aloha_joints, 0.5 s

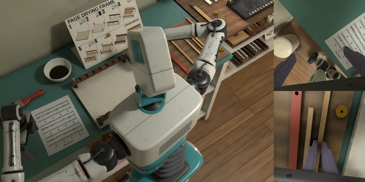R joints 94 67 -111 110 -94 73 -129, 409 -337 25, 0 0 -100, 13 99 0, 11. L joints 89 83 -69 115 99 -108 84, 353 405 213, 0 0 -100, 77 -64 0, 128. Torso joints 343. Base. Camera -356 416 1438, 42 -35 -84, -66 -75 -2
[1.561, 1.450, -1.202, 2.012, 1.729, -1.893, 1.468, 1.00, 1.649, 1.177, -1.941, 1.928, -1.648, 1.280, -2.253, 0.09, 0.343, 0.000, 0.000, 0.000]

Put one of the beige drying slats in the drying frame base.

[1.561, 1.450, -1.202, 2.012, 1.729, -1.893, 1.467, 1.00, 1.744, 1.207, -1.866, 1.966, -1.564, 1.423, -2.260, 0.06, 0.343, 0.000, 0.000, 0.000]
